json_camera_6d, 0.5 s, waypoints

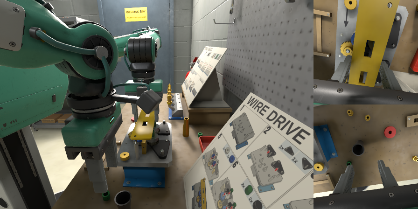R -91 123 294, 4 93 36, -7 36 -93, 48. L -34 43 523, 4 93 35, 100 -1 -8, 55. Base. Camera 379, -4 -93 -36
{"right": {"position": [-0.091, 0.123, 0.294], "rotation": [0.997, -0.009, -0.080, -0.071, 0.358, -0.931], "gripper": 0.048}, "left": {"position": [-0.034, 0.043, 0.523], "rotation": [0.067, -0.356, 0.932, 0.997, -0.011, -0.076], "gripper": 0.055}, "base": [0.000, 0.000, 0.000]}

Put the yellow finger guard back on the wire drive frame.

{"right": {"position": [-0.091, 0.123, 0.294], "rotation": [0.997, -0.009, -0.080, -0.071, 0.358, -0.931], "gripper": 0.048}, "left": {"position": [-0.033, 0.058, 0.529], "rotation": [0.067, -0.357, 0.932, 0.997, -0.011, -0.076], "gripper": 0.046}, "base": [0.000, 0.000, 0.000]}
